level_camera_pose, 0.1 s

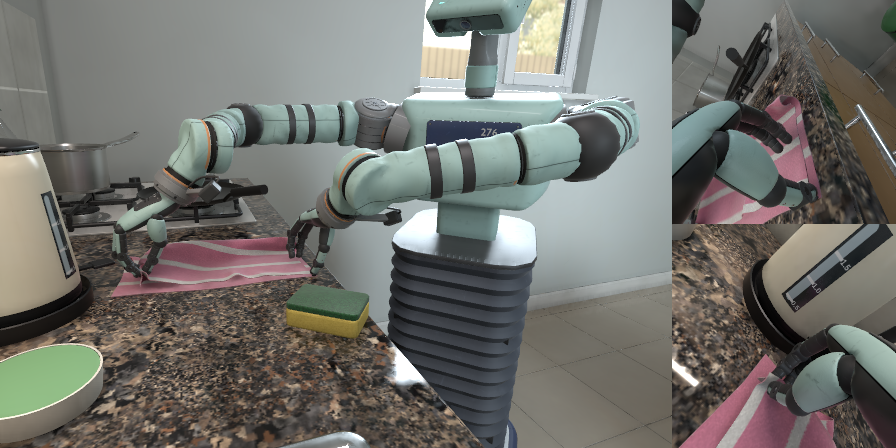R -279 233 549, -1 100 -1, -93 -1 -36, 0, tips 13 37 102, 17 49 104, 3 48 103. L -46 247 632, -26 96 6, 56 20 -80, 45, tips 13 -10 105, 18 -68 105, 3 -68 106. Camera 266, 1 28 96, 100 -2 0
R430558387499600499407499464000t500500500i500500500m500500500 L488562408474596506556520420045t500500500i500500500m500500500

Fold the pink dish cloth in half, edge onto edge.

R431560385t501508497i500492497 L488563408474596506556520420051t503506499
